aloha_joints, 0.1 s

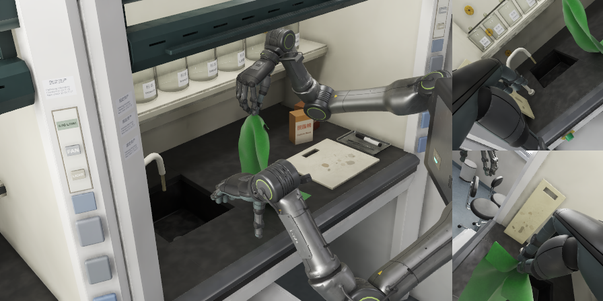R joints 56 42 104 74 -101 -1, 668 -263 418, 12 14 -98, 67 72 18, 0, tips 18 45 150, 24 60 149, 4 59 150, -15 58 145, -33 60 130. L joints 50 32 104 68 -96 -11, 687 203 343, 15 -19 -97, -55 80 -25, 114, tips 18 13 147, 25 -124 148, 5 -125 149, -15 -125 145, -33 -123 122. Torso joints 797. Camera 621 1296 1117, 8 -88 -47, -100 -7 -5
[0.873, 0.558, 1.810, 1.184, -1.683, -0.199, 1.00, 0.018, 0.013, 0.147, 0.025, -0.124, 0.148, 0.005, -0.125, 0.149, -0.015, -0.125, 0.145, -0.033, -0.123, 0.122, 0.977, 0.738, 1.816, 1.287, -1.765, -0.012, 0.00, 0.018, 0.045, 0.150, 0.024, 0.060, 0.149, 0.004, 0.059, 0.150, -0.015, 0.058, 0.145, -0.033, 0.060, 0.130, 0.797]

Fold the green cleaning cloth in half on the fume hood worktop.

[0.872, 0.559, 1.810, 1.186, -1.682, -0.199, 1.00, 0.018, 0.013, 0.147, 0.025, -0.124, 0.148, 0.005, -0.124, 0.149, -0.015, -0.125, 0.145, -0.033, -0.123, 0.122, 0.944, 0.602, 1.786, 1.134, -1.745, -0.080, 0.00, 0.019, 0.064, 0.144, 0.024, 0.054, 0.147, 0.005, 0.056, 0.148, -0.015, 0.058, 0.145, -0.033, 0.061, 0.129, 0.797]
